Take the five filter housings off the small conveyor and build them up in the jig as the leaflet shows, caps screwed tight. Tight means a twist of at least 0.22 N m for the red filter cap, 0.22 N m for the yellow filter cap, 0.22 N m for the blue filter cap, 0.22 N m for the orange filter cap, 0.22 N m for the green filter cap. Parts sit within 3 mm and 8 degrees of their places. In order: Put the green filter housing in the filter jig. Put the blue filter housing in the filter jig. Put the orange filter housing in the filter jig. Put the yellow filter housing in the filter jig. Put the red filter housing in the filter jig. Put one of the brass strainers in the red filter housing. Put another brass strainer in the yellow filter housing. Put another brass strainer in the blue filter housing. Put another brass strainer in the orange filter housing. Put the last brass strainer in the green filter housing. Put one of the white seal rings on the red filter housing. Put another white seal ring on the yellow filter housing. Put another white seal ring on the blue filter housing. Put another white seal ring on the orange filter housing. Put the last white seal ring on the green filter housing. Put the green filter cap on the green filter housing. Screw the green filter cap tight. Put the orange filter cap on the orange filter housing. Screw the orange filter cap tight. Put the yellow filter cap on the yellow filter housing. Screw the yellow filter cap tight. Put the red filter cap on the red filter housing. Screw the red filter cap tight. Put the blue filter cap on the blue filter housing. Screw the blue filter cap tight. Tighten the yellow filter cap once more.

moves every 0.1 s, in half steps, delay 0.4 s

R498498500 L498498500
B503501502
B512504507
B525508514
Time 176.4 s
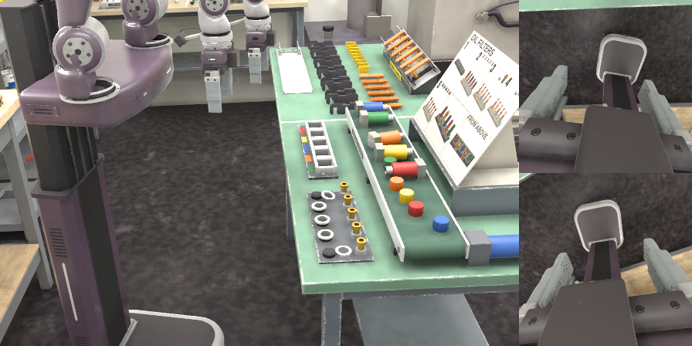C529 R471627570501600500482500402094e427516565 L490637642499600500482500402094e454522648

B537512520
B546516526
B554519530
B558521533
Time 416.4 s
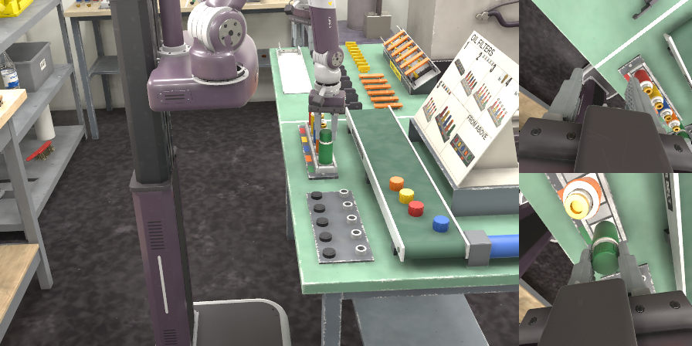C529 R536678629500600500592500462033e519555616 L527645731500600500568500427057e502527707

R498502498498618498500
R498502498498616498500
R498502498498616500500
R499502496498618500500
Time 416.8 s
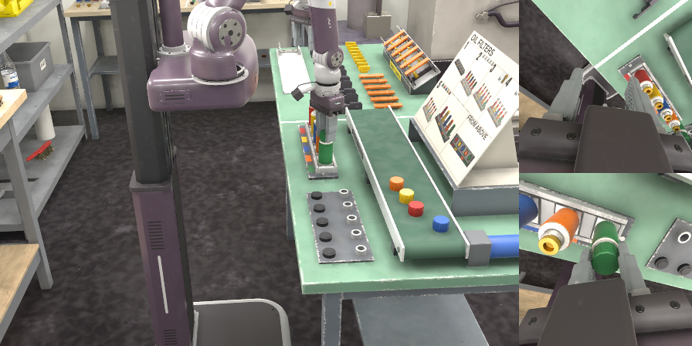C529 R537678629500600501532501405033e520555616 L527645731500600500568500427057e502527707

R499502496498616500500
R499502496498616500500
R499502496498618500500
R497502495498618500500
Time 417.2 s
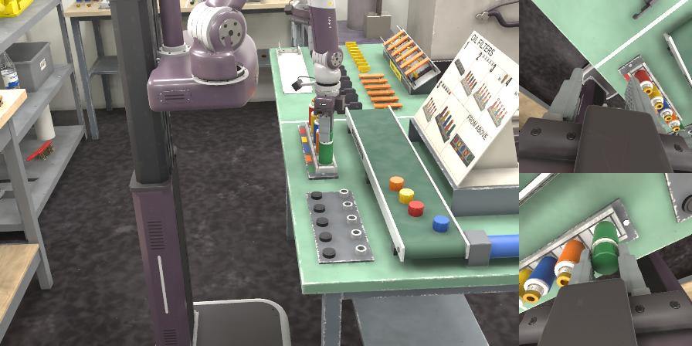C529 R537678629500600500449500414033e520555616 L527645731500600500568500427057e502527707

R496502497498616500500
R496502497498616500500
R496502497498610500500
R497502495498570500500
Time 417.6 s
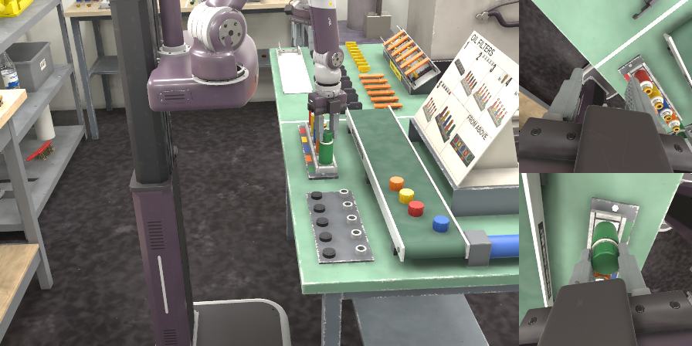C529 R537679629500600500400500493033e520555616 L527645731500600500568500427057e502527707

R499502496500526500500
hold
hold
R496502497500498500516
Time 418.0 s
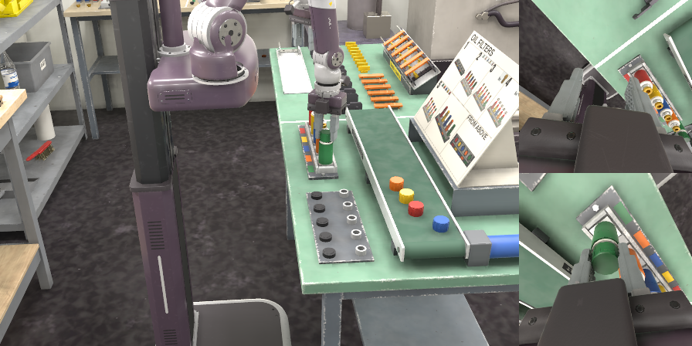C529 R537679629500600500419500558033e520555616 L527645731500600500568500427057e501527707

hold
R498500498
hold
R498498498500492500500
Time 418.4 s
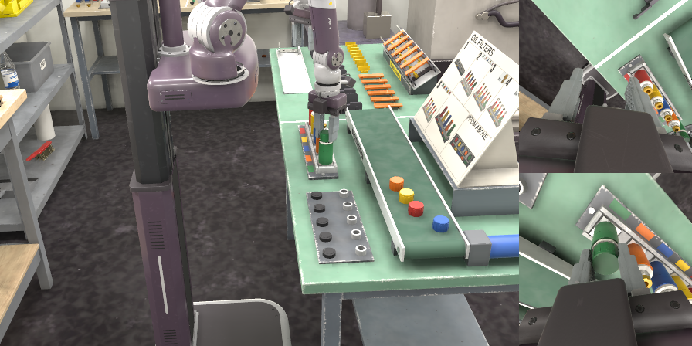C529 R537679629500600500422500562049e520555616 L527645731500600500568500427057e501527707

R498496498500452500500
R498496498500408500500
R498496498500386500500
R498498498502382500500
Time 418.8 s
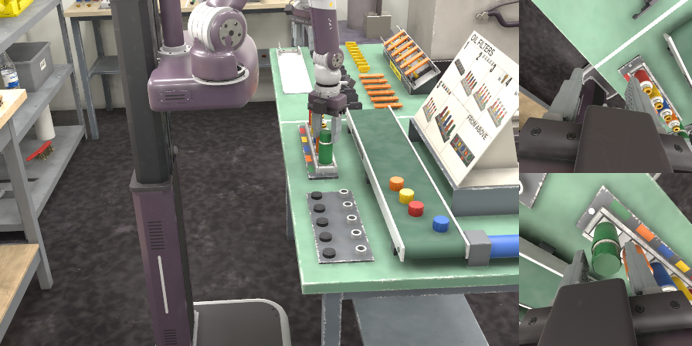C529 R537679629500600500421500561049e520555616 L527645731500600500568500427057e501527707

R498498498502380500500
R498500498502388500460
R498498498500430500460
R498498498500474500463
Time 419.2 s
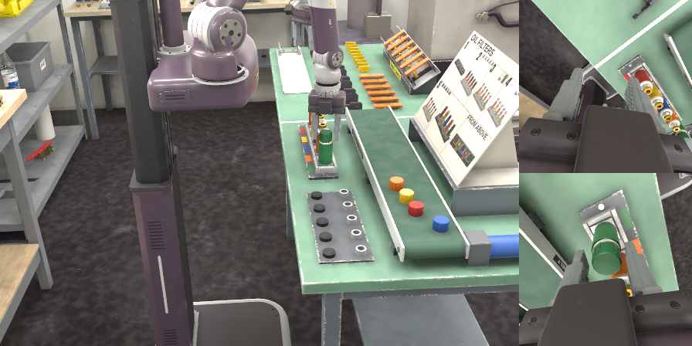C529 R537679629500600500401500489049e520555616 L527645731500600500568500427057e501527707

hold
R498498498500508500500
R498500498500548500500
R498500498500592500500
